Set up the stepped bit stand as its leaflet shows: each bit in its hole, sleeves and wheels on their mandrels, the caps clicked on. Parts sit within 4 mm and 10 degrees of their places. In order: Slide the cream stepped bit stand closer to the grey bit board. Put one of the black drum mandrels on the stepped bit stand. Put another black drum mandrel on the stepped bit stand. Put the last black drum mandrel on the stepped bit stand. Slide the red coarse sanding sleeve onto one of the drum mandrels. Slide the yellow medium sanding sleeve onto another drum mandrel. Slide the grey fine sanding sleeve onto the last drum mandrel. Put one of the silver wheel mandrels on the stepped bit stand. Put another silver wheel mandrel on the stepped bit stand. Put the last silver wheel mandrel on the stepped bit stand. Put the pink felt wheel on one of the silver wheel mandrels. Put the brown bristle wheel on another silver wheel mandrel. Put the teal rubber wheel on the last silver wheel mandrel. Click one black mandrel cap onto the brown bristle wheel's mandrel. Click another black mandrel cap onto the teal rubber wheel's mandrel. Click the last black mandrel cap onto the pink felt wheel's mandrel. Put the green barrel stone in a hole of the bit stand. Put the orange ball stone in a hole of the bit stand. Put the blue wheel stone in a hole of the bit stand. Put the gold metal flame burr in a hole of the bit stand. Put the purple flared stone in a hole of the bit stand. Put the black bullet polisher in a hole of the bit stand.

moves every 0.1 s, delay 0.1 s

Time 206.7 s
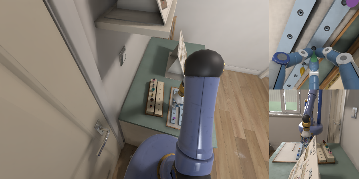C554 R572683347498600500404498527008t500489646i509505647m488506646e545554304

R500480500
R500481500
R500489500
R501497500
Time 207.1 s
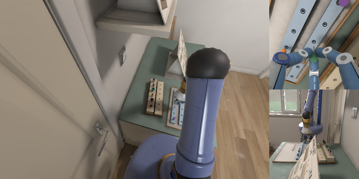C554 R572675347498600500404498527008t500489646i509505647m488506646e544550300

hold
hold
R496494499
R491489498500499500500
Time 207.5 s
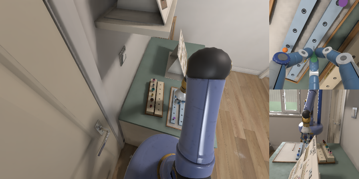C554 R572674347498600500404498527008t500489646i509505647m488506646e544550299

R481487495500498500500
R471488492499497500500e482490485
R462491490499496500500
R456495490500496500500
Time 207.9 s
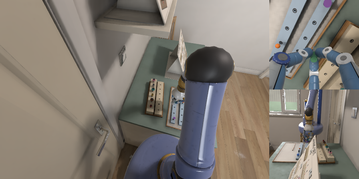C554 R562669344498600500403498524008t500489646i509505647m488506646e537545293

R457501489500496500500
R461506489499496500500
R472511493
R484515496500499500500
